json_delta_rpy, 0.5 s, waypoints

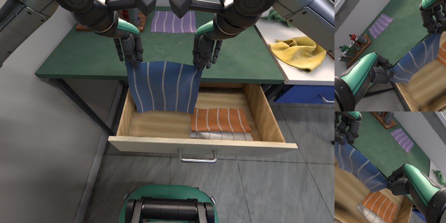R 510 -77 896, -10 -1 -99, 98 17 -10, 0, tips 15 46 122, 21 55 126, 4 52 124, -13 49 122, -27 51 110. L 511 112 897, -11 0 -99, -98 18 10, 0, tips 16 -48 121, 22 -57 125, 4 -55 124, -12 -52 122, -28 -54 110. Base. Camera 198 3 1151, 52 3 -85, 4 -100 -1

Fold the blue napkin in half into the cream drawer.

{"right": {"position": {"x": 8.7, "y": -0.5, "z": -5.1}, "rotation": {"roll": 0.0, "pitch": -0.1, "yaw": -0.1}, "thumb": {"thumb_x": 2.4, "thumb_y": 14.5, "thumb_z": -6.9}, "index": {"index_x": -1.0, "index_y": -12.1, "index_z": -5.3}, "middle": {"middle_x": 0.3, "middle_y": -3.0, "middle_z": -1.5}, "ring": {"ring_x": 0.0, "ring_y": 0.9, "ring_z": 0.0}, "little": {"little_x": -0.8, "little_y": 1.0, "little_z": 0.0}}, "left": {"position": {"x": 9.2, "y": 0.4, "z": -4.5}, "rotation": {"roll": 0.0, "pitch": -0.1, "yaw": 0.0}, "thumb": {"thumb_x": 0.7, "thumb_y": -12.3, "thumb_z": -5.8}, "index": {"index_x": -1.8, "index_y": 11.5, "index_z": -4.2}, "middle": {"middle_x": 0.4, "middle_y": 3.9, "middle_z": -1.5}, "ring": {"ring_x": 0.0, "ring_y": -0.4, "ring_z": 0.0}, "little": {"little_x": 0.1, "little_y": 0.0, "little_z": 0.0}}, "base": {"forward": 0.0, "left": 0.4, "turn_left": 0.0}}
